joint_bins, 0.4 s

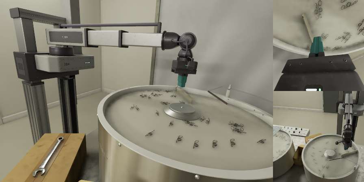R joints -5 188 182 0 -90 59, 816 72 319, 0 -1 -100, -81 -59 0, 0. Torso joints 712. Camera 947 -577 463, -47 83 -29, 86 50 5

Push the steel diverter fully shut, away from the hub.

127 129 129 128 128 127 1 128
